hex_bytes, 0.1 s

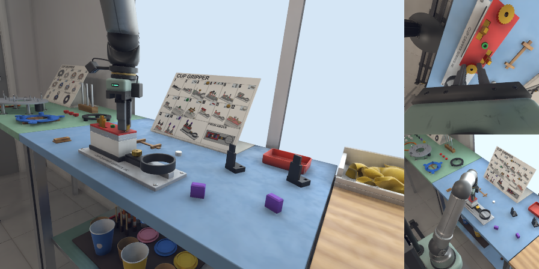R -202 137 582, 0 100 0, 3 0 100, 24. Base. Camera 246, 2 25 97, 100 -8 0

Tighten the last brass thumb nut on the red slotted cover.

800800800801801A6CFFF800800800
